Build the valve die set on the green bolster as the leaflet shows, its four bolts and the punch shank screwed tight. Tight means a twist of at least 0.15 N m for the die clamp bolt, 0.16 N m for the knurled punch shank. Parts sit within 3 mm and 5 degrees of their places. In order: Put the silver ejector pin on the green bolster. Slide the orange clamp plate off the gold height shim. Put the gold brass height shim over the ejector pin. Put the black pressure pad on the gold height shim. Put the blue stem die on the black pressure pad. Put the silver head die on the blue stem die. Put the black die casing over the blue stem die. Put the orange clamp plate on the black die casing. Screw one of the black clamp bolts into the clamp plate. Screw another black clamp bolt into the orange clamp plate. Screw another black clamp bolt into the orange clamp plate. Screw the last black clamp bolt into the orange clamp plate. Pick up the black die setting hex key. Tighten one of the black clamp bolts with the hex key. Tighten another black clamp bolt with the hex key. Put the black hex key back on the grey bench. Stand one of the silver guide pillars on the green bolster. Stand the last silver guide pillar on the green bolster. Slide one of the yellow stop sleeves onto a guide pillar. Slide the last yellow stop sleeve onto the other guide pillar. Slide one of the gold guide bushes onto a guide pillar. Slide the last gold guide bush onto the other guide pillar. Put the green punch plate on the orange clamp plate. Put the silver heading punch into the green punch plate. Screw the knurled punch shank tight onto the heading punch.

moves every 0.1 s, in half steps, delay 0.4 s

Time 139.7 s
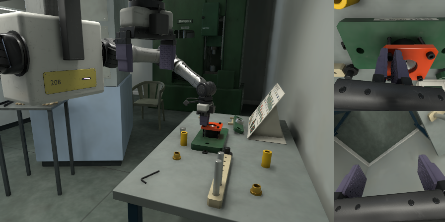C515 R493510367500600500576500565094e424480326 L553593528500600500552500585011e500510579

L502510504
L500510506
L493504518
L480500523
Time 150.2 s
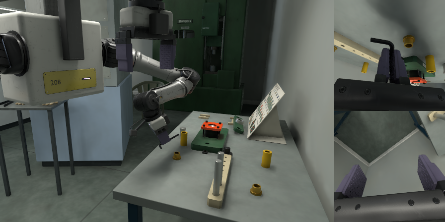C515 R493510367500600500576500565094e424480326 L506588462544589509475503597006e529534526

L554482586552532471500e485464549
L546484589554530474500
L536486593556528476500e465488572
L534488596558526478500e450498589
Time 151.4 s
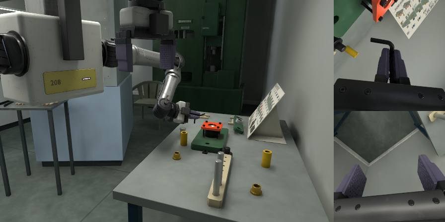C515 R493510367500600500576500565094e424480326 L546576517595520525510408539006e507517572

L529532540518504495500
L513536515508502499500
L504526500502500500500
hold
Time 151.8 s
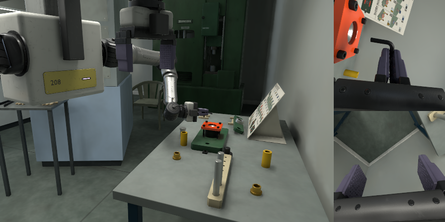C515 R493510367500600500576500565094e424480326 L557577532598504521502400509006e502515577

hold
hold
hold
L498504500
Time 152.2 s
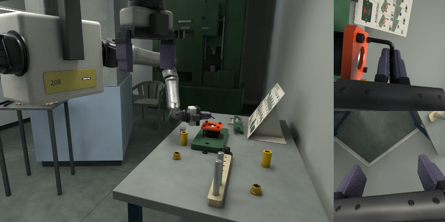C515 R493510367500600500576500565094e424480326 L561583538598500519500400500006e503517575

L498506500
L500506500
L500506500
L500506500
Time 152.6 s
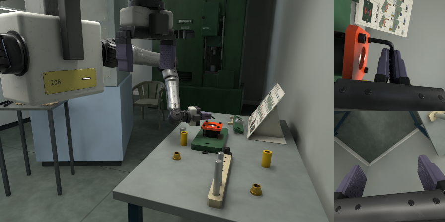C515 R493510367500600500576500565094e424480326 L561583538598500520500400500006e503517575

L500506500
L500506500
L500506500
hold
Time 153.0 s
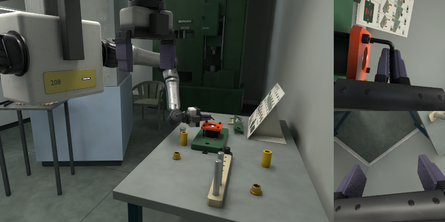C515 R493510367500600500576500565094e424480326 L561585538598500519500400500006e504518574

L500500500
hold
hold
hold
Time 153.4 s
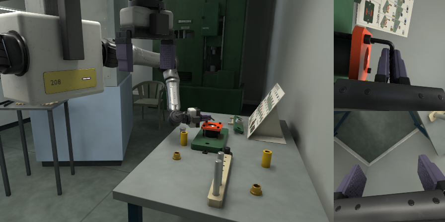C515 R493510367500600500576500565094e424480326 L561585538598499520499400499006e505518574

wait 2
L498502500
L496502498
hold
L498502498
L502502498
hold
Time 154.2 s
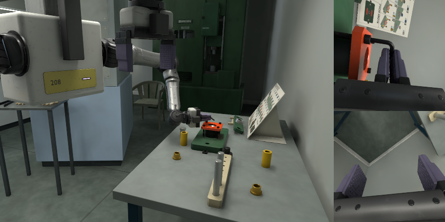C515 R493510367500600500576500565094e424480326 L561585538598500519500400500006e504518574

L502502500
L502502502
hold
L502502504
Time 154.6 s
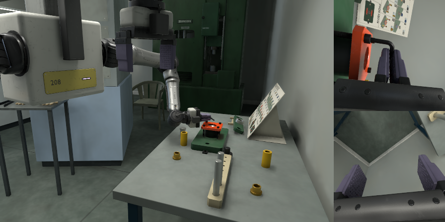C515 R493510367500600500576500565094e424480326 L561585538598500520500400500006e504518574

L500502504
L498502502
L496502502
L496502500
L500504500500490502500
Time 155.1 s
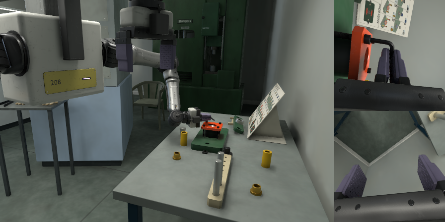C515 R493510367500600500576500565094e424480326 L561585538598500519500400500006e504518574

L502504498500484502500
L500506496498504500500
L494508496498526500500
L492508497498524502500
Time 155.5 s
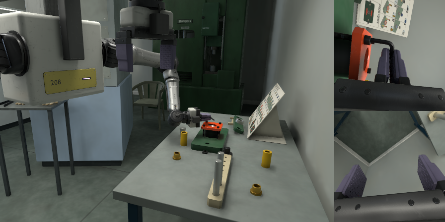C515 R493510367500600500576500565094e424480326 L561585538598500520500400500006e505518574

hold
hold
hold
L498500500500502500514
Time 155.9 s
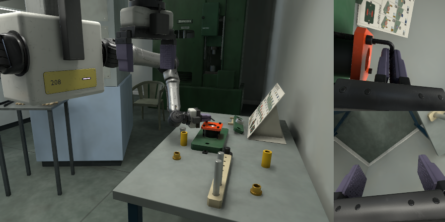C515 R493510367500600500576500565094e424480326 L561586538599500517500400500006e504518574

hold
hold
hold
hold
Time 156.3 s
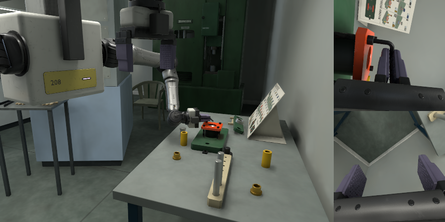C515 R493510367500600500576500565094e424480326 L561586538599500513500400500006e503518575

L500500500
L500500500500498502500
L502502500499498516500
L504502500498498530500
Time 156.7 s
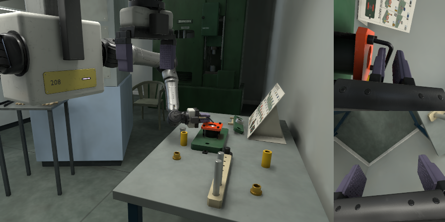C515 R493510367500600500576500565094e424480326 L561586538599500512500400500021e503517575

L502500502497498540500
L500500500495498548500
L500502500494500556500
L500504500496500560500
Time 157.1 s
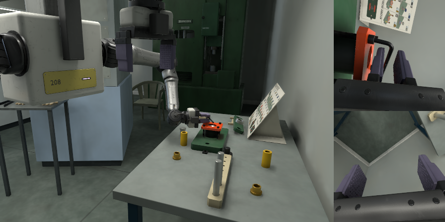C515 R493510367500600500576500565094e424480326 L561586538599505513505400500020e502517576

L500502500496498560500
L500502498494498562500
L500504504494498564500
L497504510494496564500
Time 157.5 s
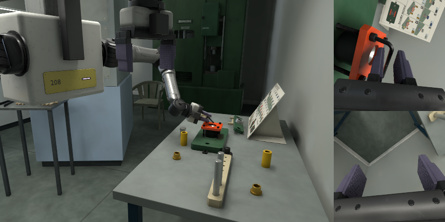C515 R493510367500600500576500565094e424480326 L561587538591538514538408503020e494510583

L497504514494496562500
L495506516496496562500
L495506516496496558500
L495504514494496554500
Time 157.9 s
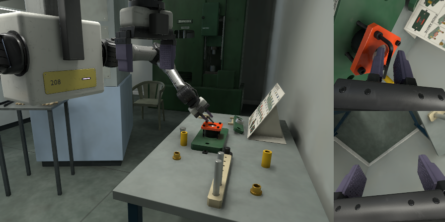C515 R493510367500600500576500565094e424480326 L561587538565574513574433506020e490506586

L493502510495496548500
L493500508497498540500
L496500504498498526500
hold
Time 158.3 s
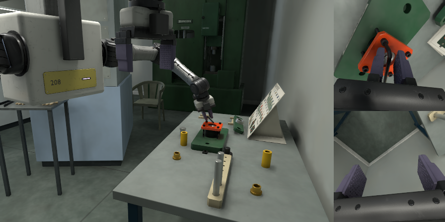C515 R493510367500600500576500565094e424480326 L560588542523597511596476511020e494507583

hold
hold
hold
L500500500500500500480
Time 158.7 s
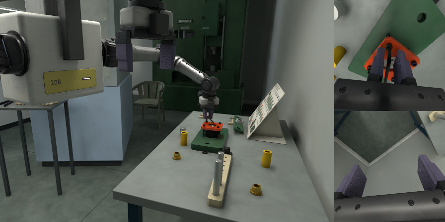C515 R493510367500600500576500565094e424480326 L560588543499600509599500513020e498508580

hold
hold
hold
hold
hold
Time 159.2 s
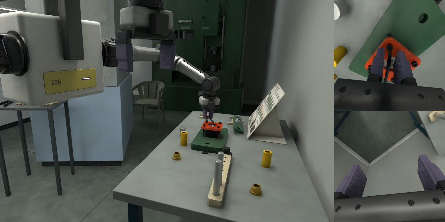C515 R493510367500600500576500565094e424480326 L559588543498600509599500513020e498508580

hold
L500500500496502500500
L500500502492502497500
L500500502488500497500
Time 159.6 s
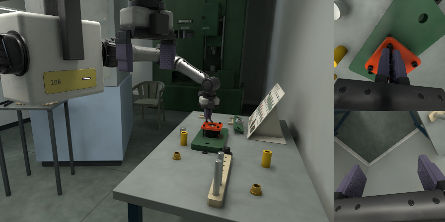C515 R493510367500600500576500565094e424480326 L559588543498600509599500513006e498508580

L500500502488500497500
L500500502
L500500502498500500500
hold
L500500500
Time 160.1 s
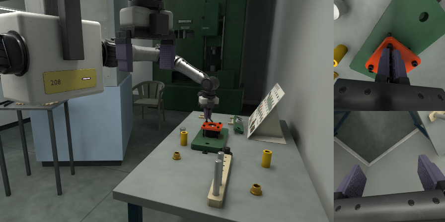C515 R493510367500600500576500565094e424480326 L559588544500600502599500513006e496507582

L500500500500502500500
L500500500500512500500
L500500500500524500500
L498500500500532500500
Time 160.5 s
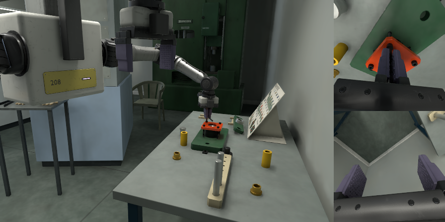C515 R493510367500600500576500565094e424480326 L559588544500600500599500513006e496507582

L498500500500536500500
L498500500500536500500
L498500500500534500500
L498500502500534500500
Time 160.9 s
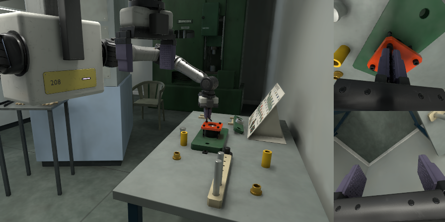C515 R493510367500600500576500565094e424480326 L559588544500600500600500504006e496507582

L498500502500534500500
L498500502500534500500
L498500502500534502500
L498500502500534502500
